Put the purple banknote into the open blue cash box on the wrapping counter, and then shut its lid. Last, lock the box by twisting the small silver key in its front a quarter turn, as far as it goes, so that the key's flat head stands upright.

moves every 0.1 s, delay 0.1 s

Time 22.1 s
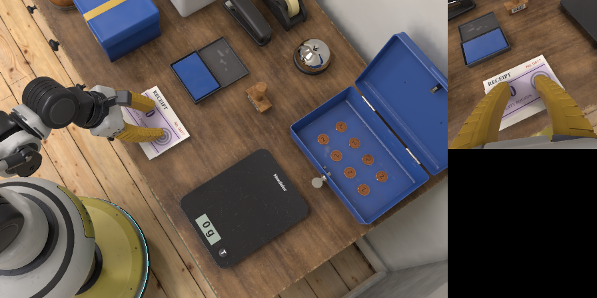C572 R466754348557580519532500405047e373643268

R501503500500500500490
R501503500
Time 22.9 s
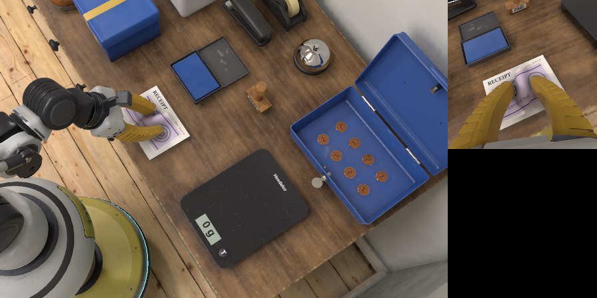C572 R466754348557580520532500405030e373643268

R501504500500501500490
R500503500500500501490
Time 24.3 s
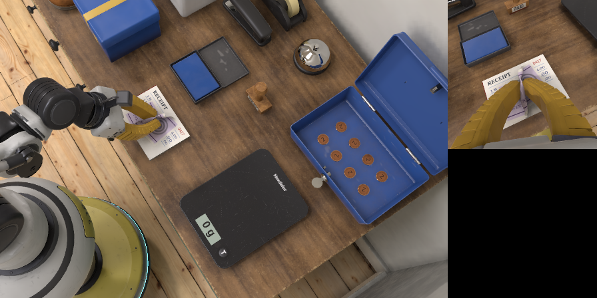C572 R466754348557580519532500405002e373643269

hold
hold
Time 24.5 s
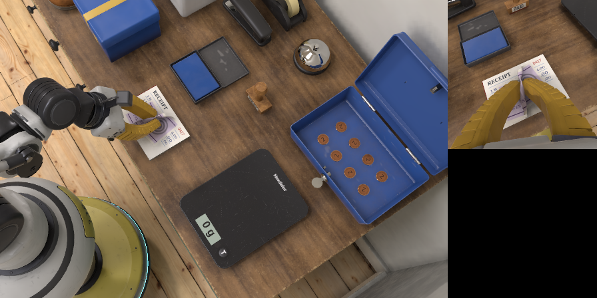C572 R466754348557580519532500405002e373643269

R501497500
R502490499
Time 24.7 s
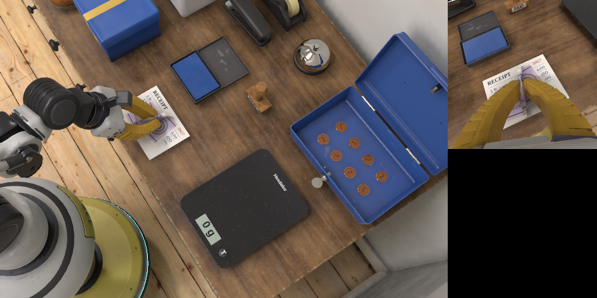C572 R466754348557580519532500405002e373643268

R504480499
R505472499
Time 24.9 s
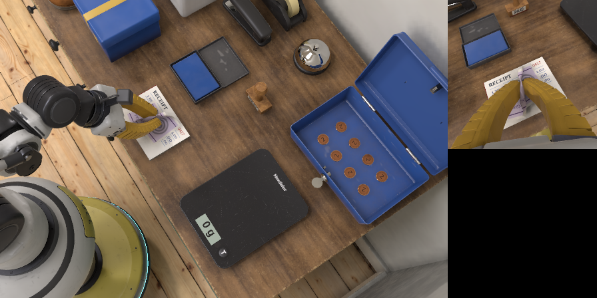C572 R467750348557580519532500405002e369645265

R510466498500501499500
R517463496500503499500
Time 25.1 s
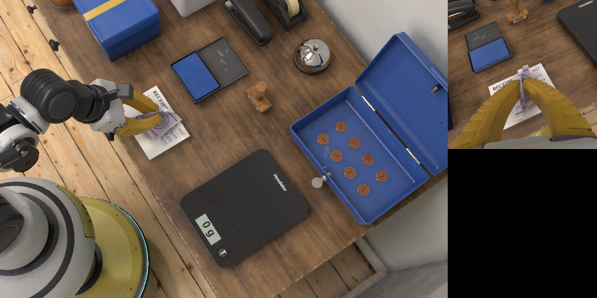C572 R469743348557580519531500405002e365647262

R529463495501505499500
R539467494501507498500
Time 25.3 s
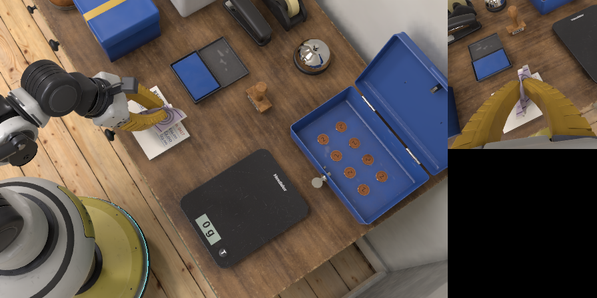C572 R475734346557580517528501404002e363647263

R547471493500509497500
R553473492500509496500
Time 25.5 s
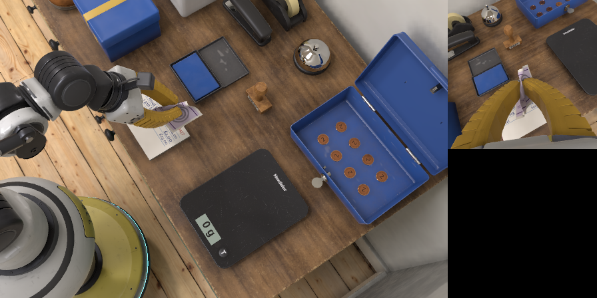C572 R484728345559579514522501402002e365645269

R558477491500509496500
R558482490500508496500
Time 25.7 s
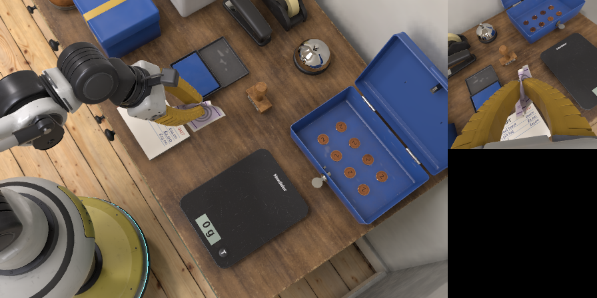C572 R496723343561578510516501401002e370642276

R561487489500508496500
R561493489500508496500
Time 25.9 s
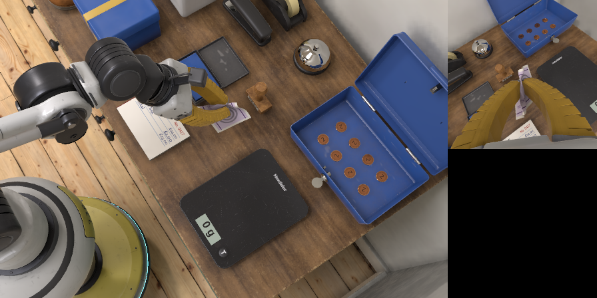C572 R509720341563577507510501401002e377640282

R561497490500507496500
R559499490500505496500
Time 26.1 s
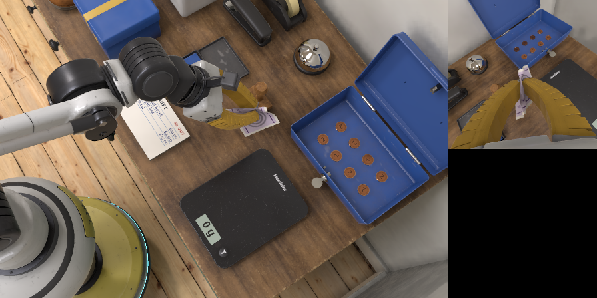C572 R522720339565576504505501400002e386638288

R558501490500505497500
R556504490500505497500
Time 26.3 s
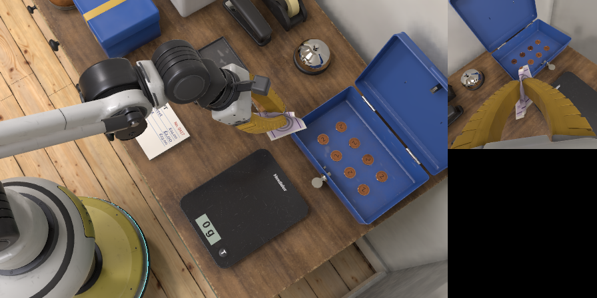C572 R535720336566575502502501400002e396638293

R553507491499504496500
R551510490499503496500
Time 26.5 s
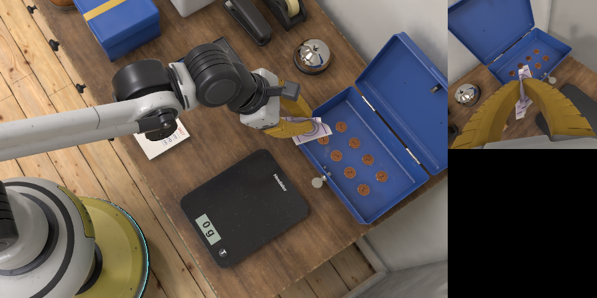C572 R546721334568573500499501400002e405639296

R547515492499502497500
R542518493500502498500
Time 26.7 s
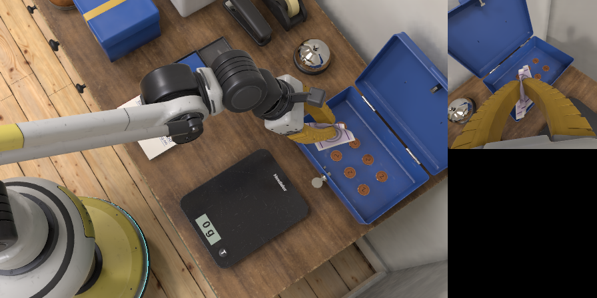C572 R557724333569572498497500400002e414641299

R534515494500502498500
R525512495
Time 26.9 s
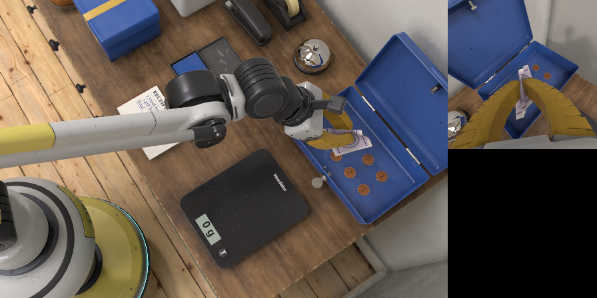C572 R564728331570572497496500400002e421643301

R513506497
R504502499500500499500
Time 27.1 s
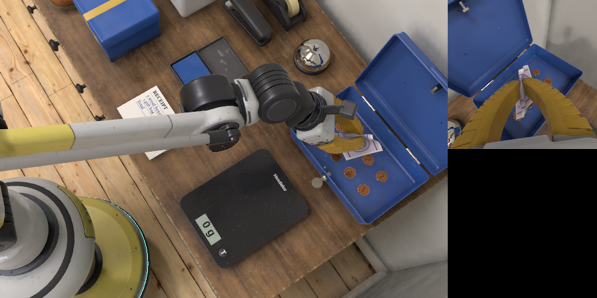C572 R568729331570571497496500400002e424645301

hold
hold
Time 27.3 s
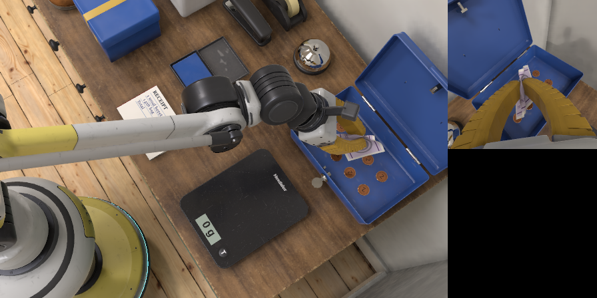C572 R568729330571571497496500400002e424645301

R505508499
R509516498
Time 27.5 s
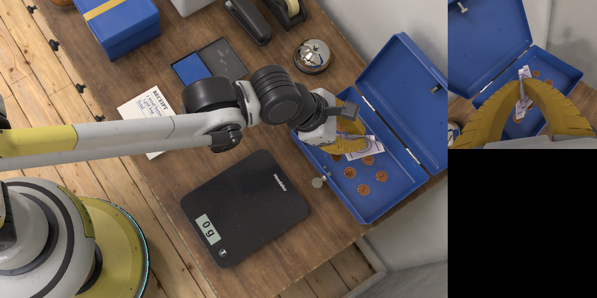C572 R568730330571571497496500400002e425645302

R513523498
R513525498500501500500
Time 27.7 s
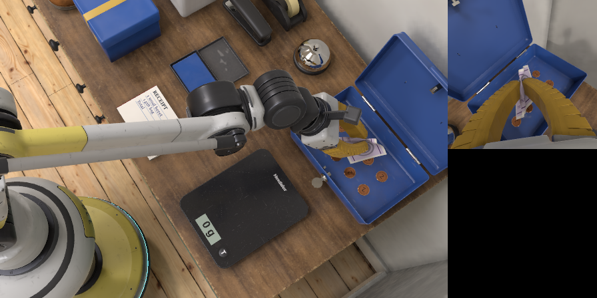C572 R571735330571571497496500400002e429647303

R511526499
R508526499
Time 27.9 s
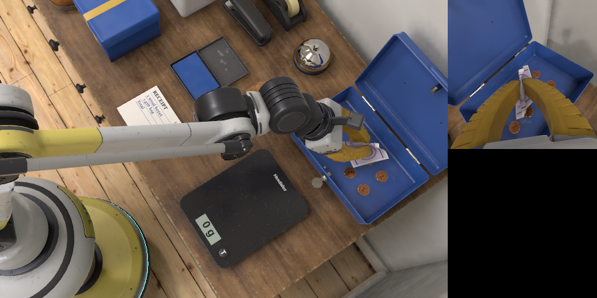C572 R574741329571571496495500400002e434649304

R503524499
R500522500
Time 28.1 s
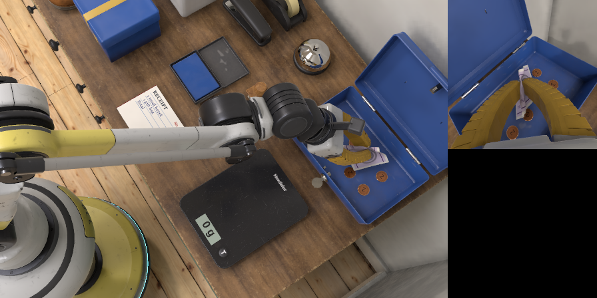C572 R574746329571570496495500400002e437651304

R499518500
R500513500500500500540
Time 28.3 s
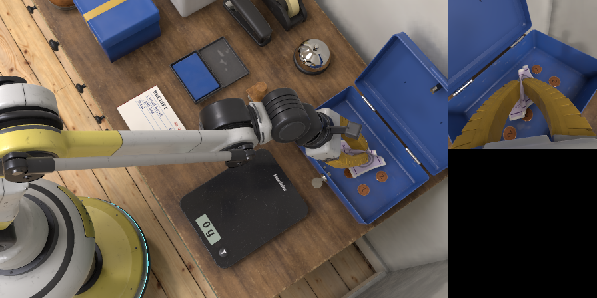C572 R574751329571570496495500400002e439652305

R500506500500500500540
R500502500500500501540
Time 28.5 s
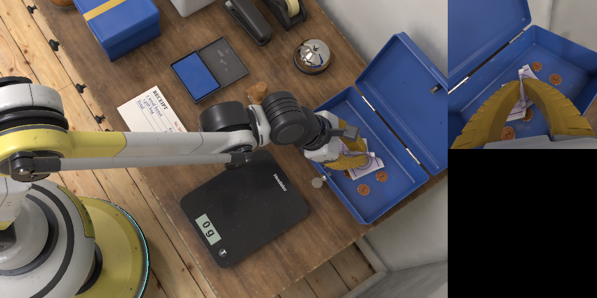C572 R574752329571570496495500400002e440653305

R499500500500500501540
R500500500500500500540
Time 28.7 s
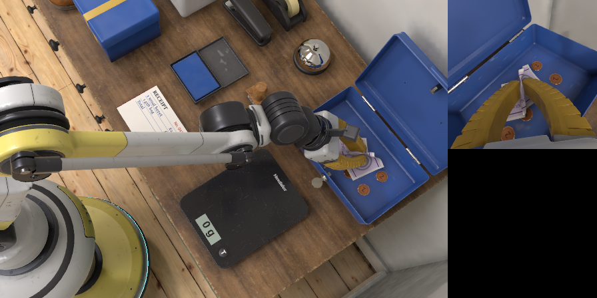C572 R574752329571571496495500400010e440653305

R500500500500500500540
R500500500500500500520
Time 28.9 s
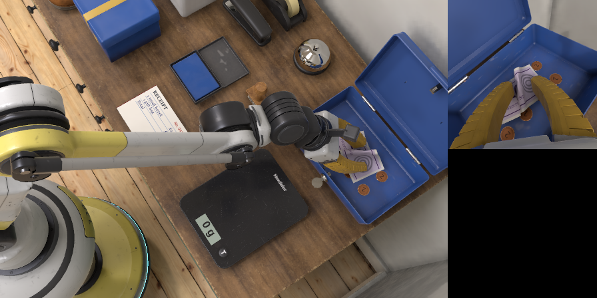C572 R574752329571571496495500400043e440653305

hold
hold
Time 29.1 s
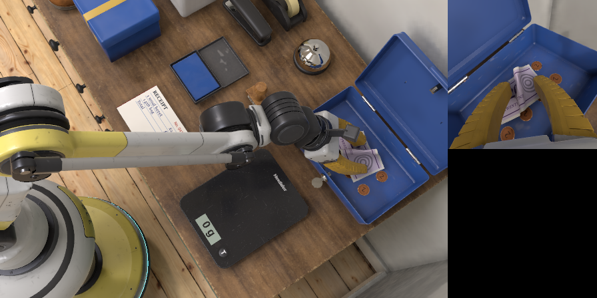C572 R574752329571571496495500400043e440653305

hold
hold
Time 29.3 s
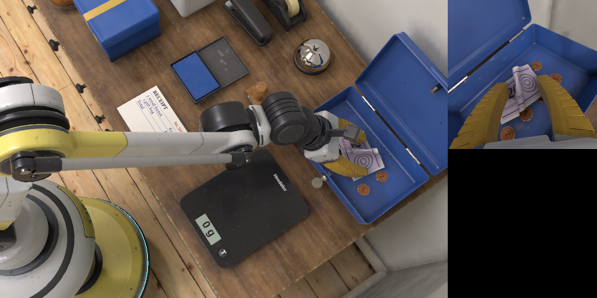C572 R574752329571571496495500400055e440653305

hold
R498487500502501501500
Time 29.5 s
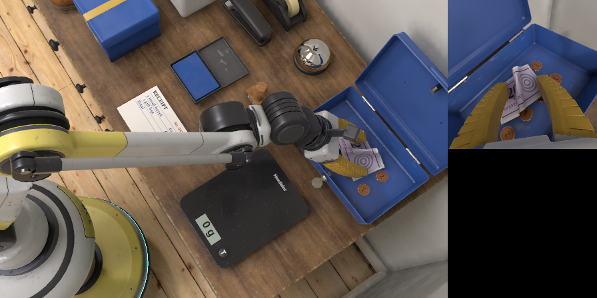C572 R574752329571571496495500400055e440653305

R495474501504502501500
R493461502507503501500
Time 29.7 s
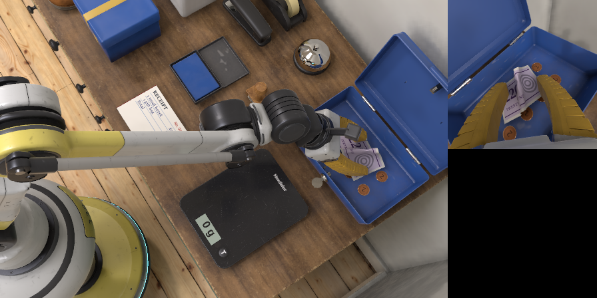C572 R573747329570571497493503400055e436651304

R494453503511505502475
R498450506516508503500
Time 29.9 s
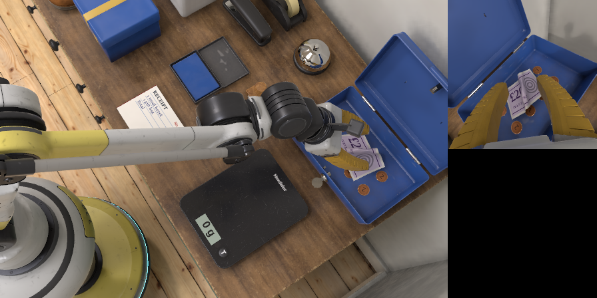C572 R572737330569573500490511401055e431647302

R502449509521511504500
R506451512524512505500
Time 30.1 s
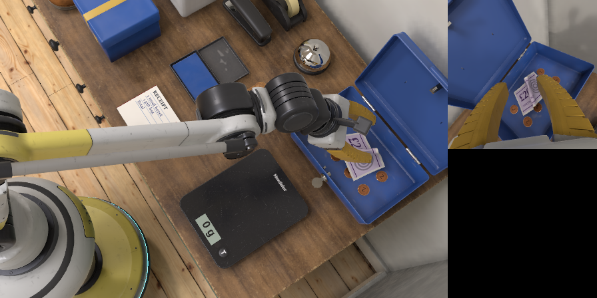C572 R572725332566575506481525405055e427646301

R508455513525512505500
R510457514525512505500
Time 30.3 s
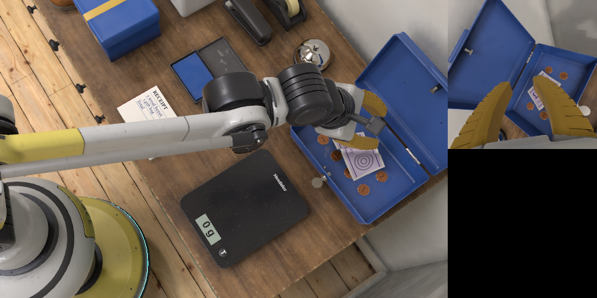C572 R573716335564576513471540413031e427645300

R511459515525513506500
R513461516526513506500
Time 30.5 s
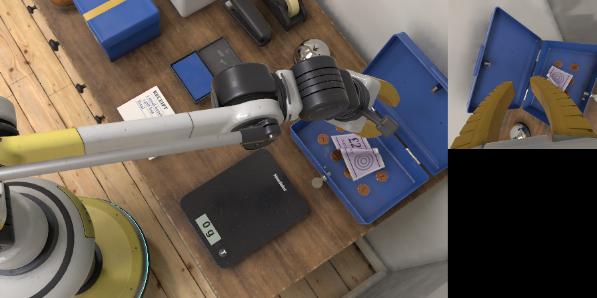C572 R576707338561576521461552424031e428646299

R516465517526512506500
R522477519523510506500
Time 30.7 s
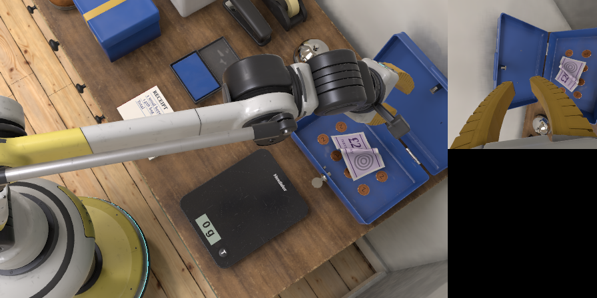C572 R579699342560574530451563440031e431647299

R527491521519507505500
R527501520514505504500
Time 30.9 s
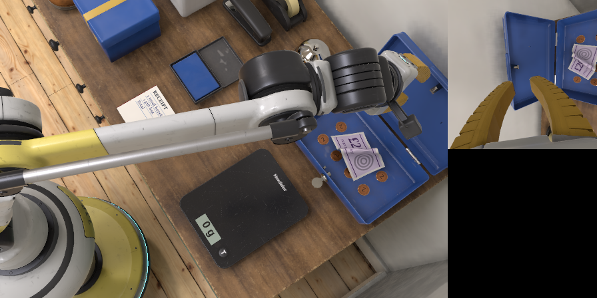C572 R584696346558573536445568452031e437651300

R520505514509503502500
R511504508
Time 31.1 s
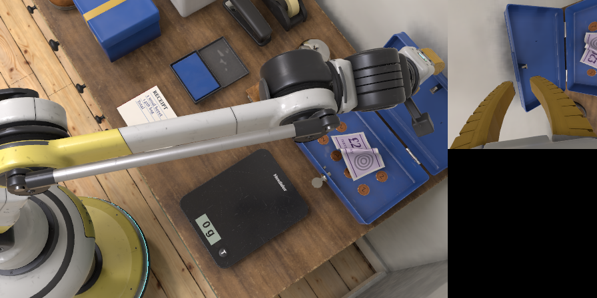C572 R589697349558571540442570458031e442654301

hold
hold
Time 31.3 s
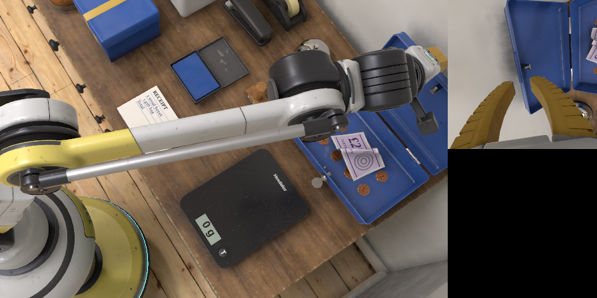C572 R590698350558571540442570459031e443654301

hold
R505506503
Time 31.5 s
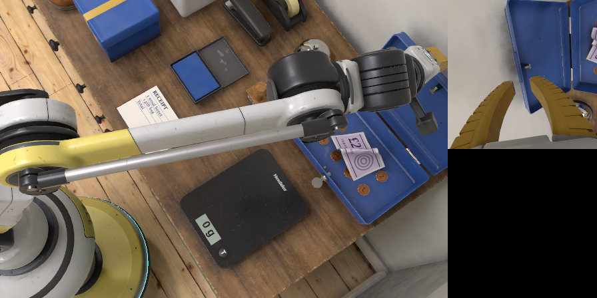C572 R590698350558571540442571459031e443654301

R510512505
R513515507
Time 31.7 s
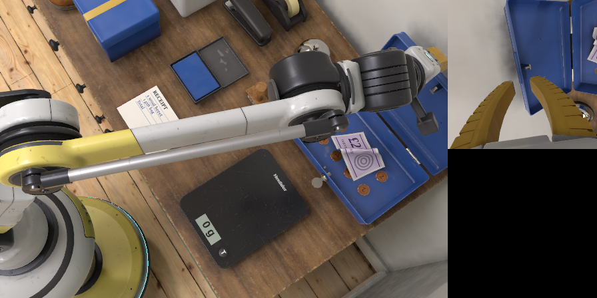C572 R592700351558571540442571459031e445656302

R512515507
R509514506
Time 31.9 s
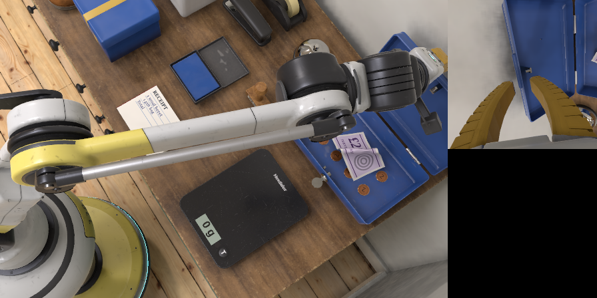C572 R594703353558571540442571459031e448658303

R506513504
R502509501
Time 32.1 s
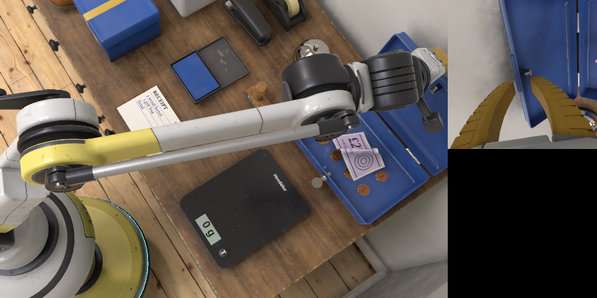C572 R596706354558571540442571459031e449659304

R497504498
R491498493501500499500
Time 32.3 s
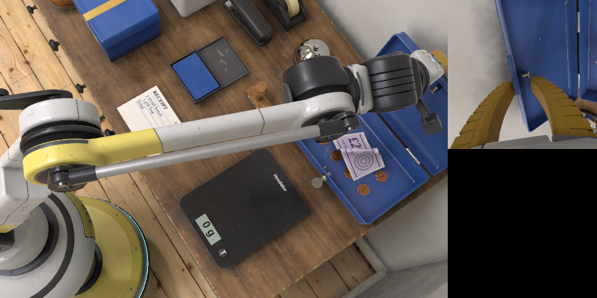C572 R596707353558571540442571459031e449659303

R485495489502500498500
R480495485503500496500
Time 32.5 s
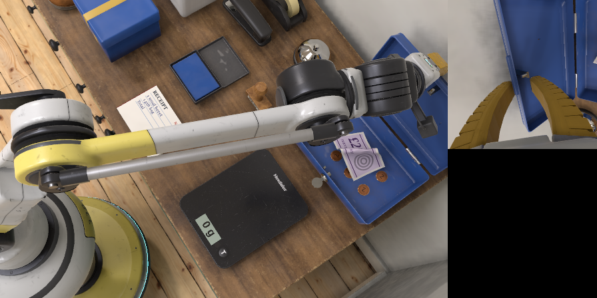C572 R593706351559569541444572460031e445656302

R477497484504500495500
R475498483504500494500
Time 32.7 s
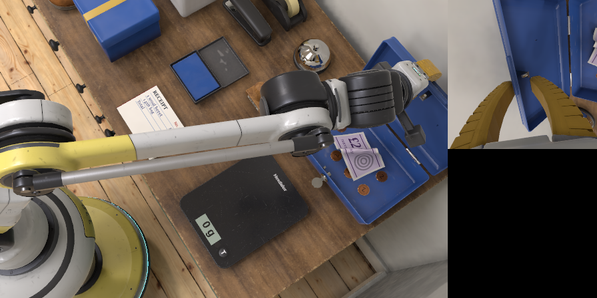C572 R587705348562565544447576463031e438651300

R475500483504500494500
R474501483505500494500
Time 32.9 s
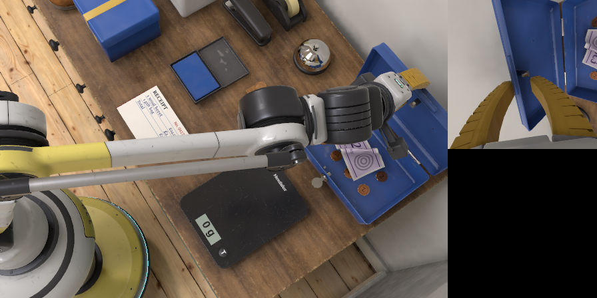C572 R582705344566560545451580465031e432647297

R475503483504500494500
R479502485503500496500
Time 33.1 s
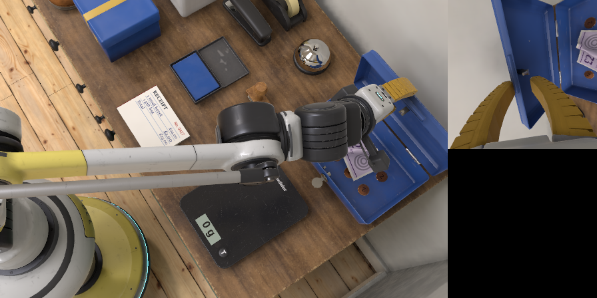C572 R576706340569555547455583468031e425644295

R485501488502500498524
R489503491500500500500
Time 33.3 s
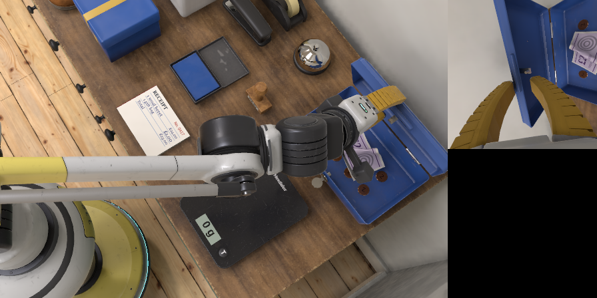C572 R573706337570553548457585470031e422643294

R490506493499500502500
R491510495497500505500
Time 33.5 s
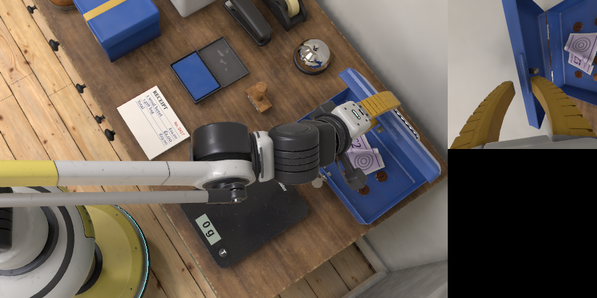C572 R571707336569554548456584469031e420643294

R492514495495500507500
R489518493494500508500
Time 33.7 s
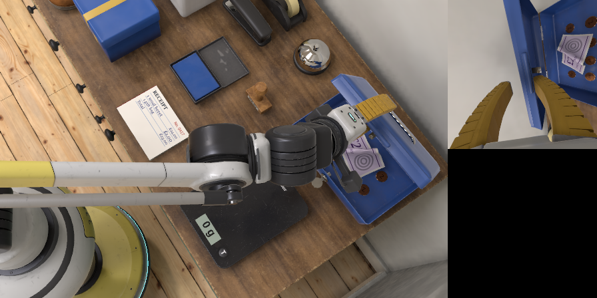C572 R569710335567559546452581466055e420643294

R484521489494500508500
R482525488495500507500
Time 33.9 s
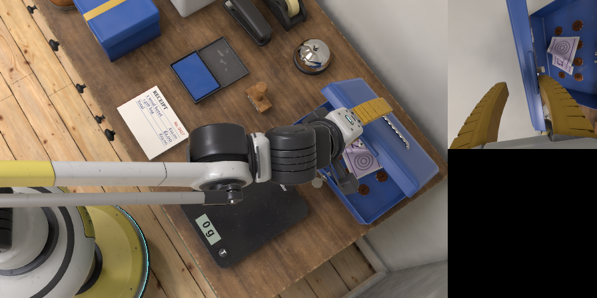C572 R566715332563564543447577463056e419642294

R484527489496500506500
R487528491497500505500
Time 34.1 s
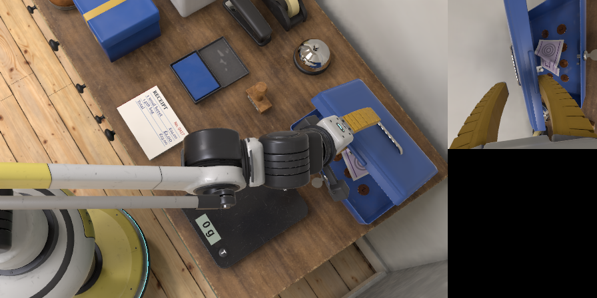C572 R562721330561568542444574461056e419642293

R489528491498500504500
R491526493
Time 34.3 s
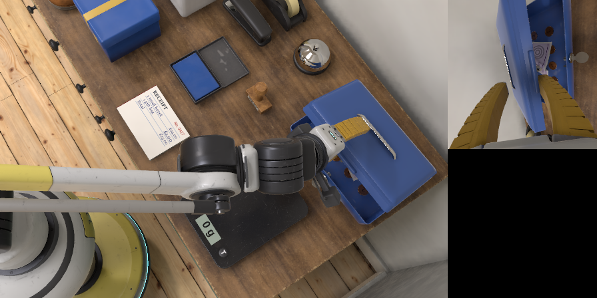C572 R560727328559570541443572460056e420642293

R492525495
R493518496
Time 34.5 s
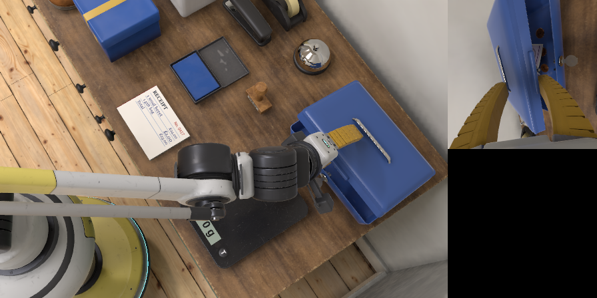C572 R558733327559570541442571460056e421643293

R493510495
R493507495
